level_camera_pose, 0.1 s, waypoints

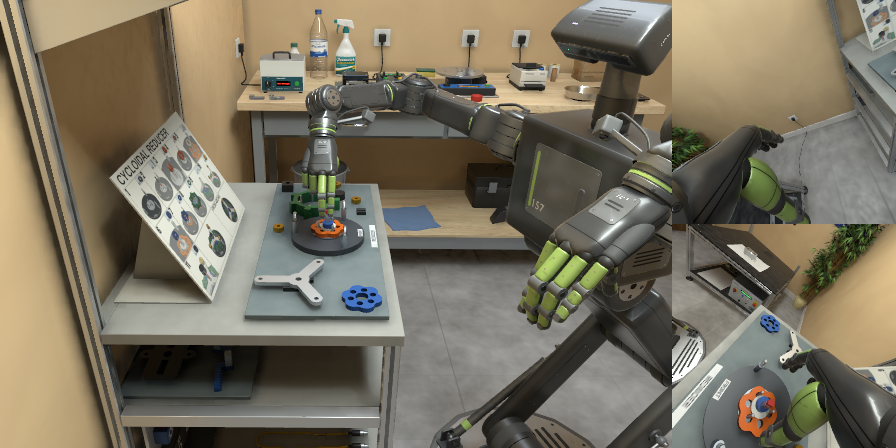R -14 500 1080, 0 100 1, -4 1 -100, 92, tips 15 -6 124, 23 99 126, 6 103 125, -10 40 66, -21 39 60. L 277 356 508, 0 100 0, 94 -1 34, 96, tips 15 12 123, 21 -106 124, 4 -106 125, -13 -107 122, -28 -104 102. Base. Camera 618, 0 46 89, 100 -1 0
R497625520500600501496501400092t500500500i500500500m500500500r500500500l500500500 L569589377500600500594499534096t500500500i500500500m500500500r500500500l500500500 B500500500

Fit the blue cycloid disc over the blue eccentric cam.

R499625515500600501497501400085t500504501i500499500m500495500l500500499 L569589377500600500594500534096
